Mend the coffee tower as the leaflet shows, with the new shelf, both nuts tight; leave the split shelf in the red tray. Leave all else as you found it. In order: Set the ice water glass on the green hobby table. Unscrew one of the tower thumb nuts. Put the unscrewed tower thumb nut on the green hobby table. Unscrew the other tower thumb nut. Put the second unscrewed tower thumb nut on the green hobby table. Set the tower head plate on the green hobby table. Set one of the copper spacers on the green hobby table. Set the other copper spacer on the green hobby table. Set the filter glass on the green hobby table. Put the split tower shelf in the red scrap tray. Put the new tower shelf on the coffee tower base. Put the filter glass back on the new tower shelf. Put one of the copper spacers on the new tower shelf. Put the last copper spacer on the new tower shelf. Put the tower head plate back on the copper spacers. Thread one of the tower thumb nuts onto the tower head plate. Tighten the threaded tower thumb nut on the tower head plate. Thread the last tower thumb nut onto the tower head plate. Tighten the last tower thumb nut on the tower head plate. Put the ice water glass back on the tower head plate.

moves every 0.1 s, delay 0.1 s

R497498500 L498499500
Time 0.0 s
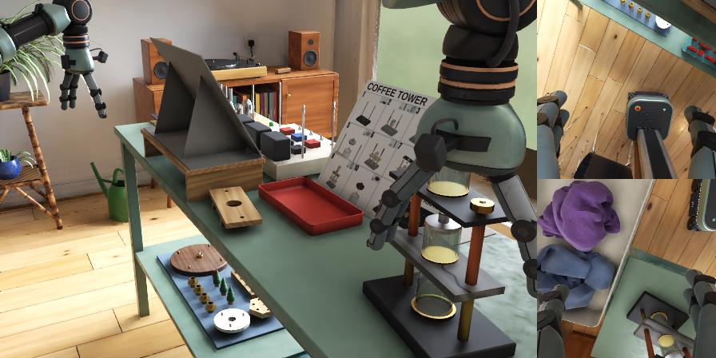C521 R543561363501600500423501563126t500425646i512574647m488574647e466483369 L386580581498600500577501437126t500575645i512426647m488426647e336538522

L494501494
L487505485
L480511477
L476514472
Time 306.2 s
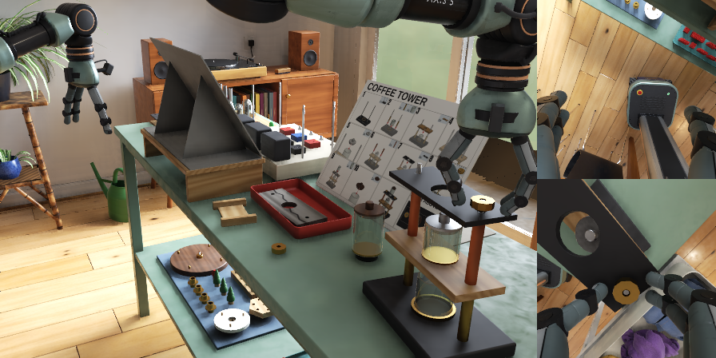C521 R572569414498600499596502473042t500470645i512529646m488529646e497496390 L395584561498600500577502437126t500575645i512426647m488426647e344539502

R498498500500444500500
R498498499501445500500
R498498499501444500500
R497498499500444500500
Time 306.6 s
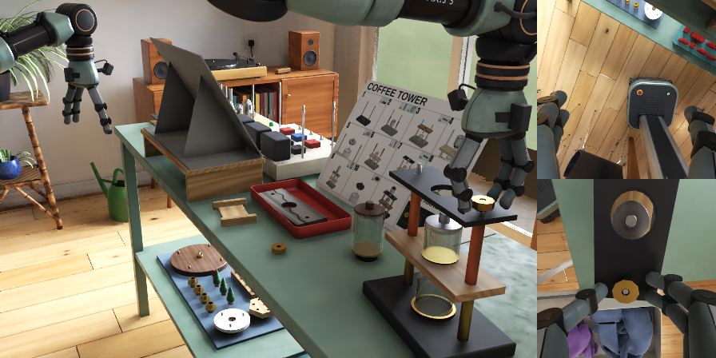C521 R572569415499600499586502550042t500470645i512529646m488529646e497496390 L395584561498600500577501437126t500575645i512426647m488426647e344539502

R497498500500443499500
R498498500500444500500
R499498500500445500500
R499499500500444500500
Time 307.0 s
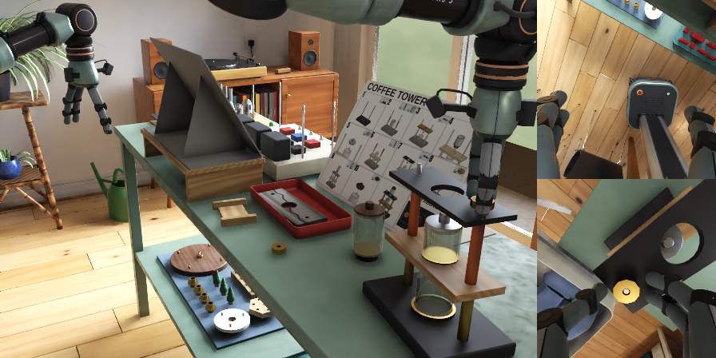C521 R572569416500600498523502597042t500470645i512529646m488529646e497495389 L395584561498600500577501437126t500575645i512426647m488426647e344539502

R498499500500444500500
R498498500500444500500
R499498500500444500500
R499498500500445500500
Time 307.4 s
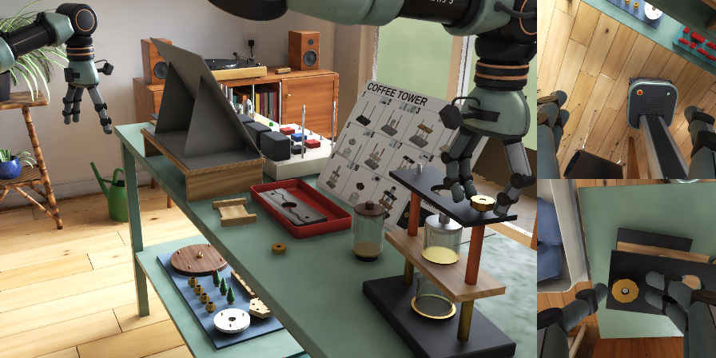C521 R571569417501600499445501584042t500470645i512529646m488529646e497496389 L395584561498600500577502437126t500575645i512426647m488426647e344539502

R498499500500444500500
R497499500500444500500
R498499500500445500500
R498498500501456500500
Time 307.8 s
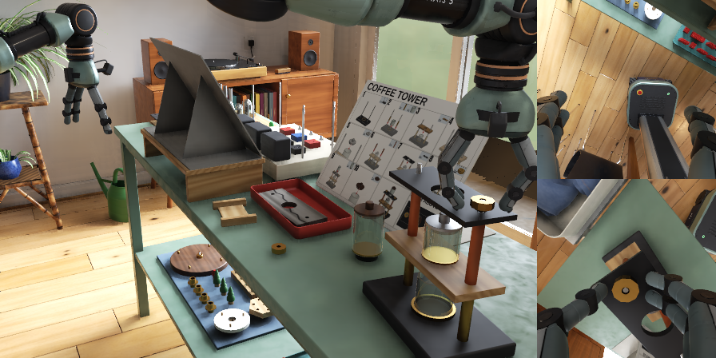C521 R570569416501600500402501519042t500470645i512529646m488529646e497496389 L395584561498600500577501437126t500575645i512426647m488426647e344539502

R498499500501477500500
R498499500500494499500
hold
Rt500504500i500496500m500495500
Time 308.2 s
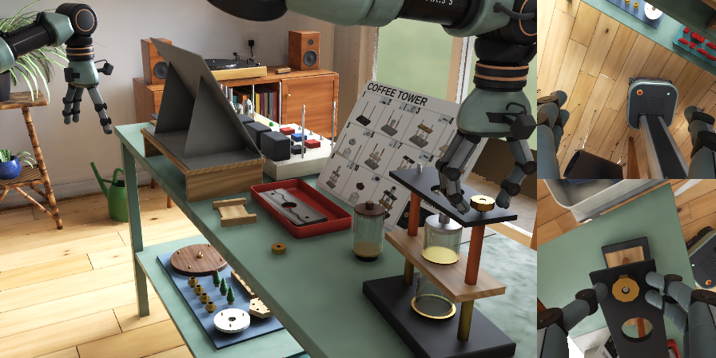C521 R570569416501600501401501488042t500470645i512529646m488529646e497496389 L395584561498600500577502437126t500575645i512426647m488426647e344539502

R499498499
Rt500504500
Rt500504500i500496500m500495500
Rt500504500
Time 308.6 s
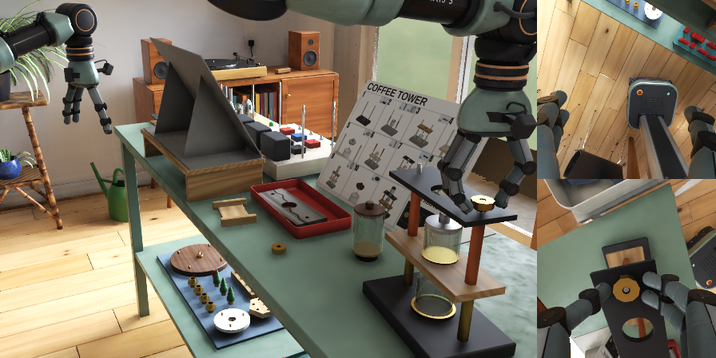C521 R570569416501600501401502488034t500474645i512526646m488524646e497496389 L395584561498600500577501437126t500575645i512426647m488426647e344539502

Rt500504500i500496500m500496500
Rt500504500i500496500m500496500
Rt500504500m500496500
Rt500499500i500496500m500496500
